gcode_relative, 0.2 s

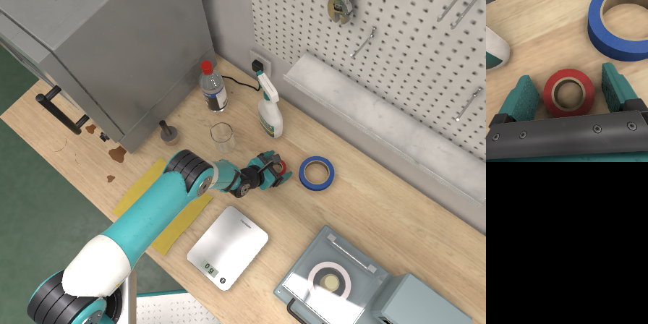R 630 -544 905, 42 -70 -58, -85 -52 0, 82. Camera 184 -498 2162, 35 5 -93, -9 -99 -9

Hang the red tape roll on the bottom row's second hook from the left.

G91 G1 X-0.3 Y0.3 Z0.3 A0.0 B0.0 C0.0 S44.1
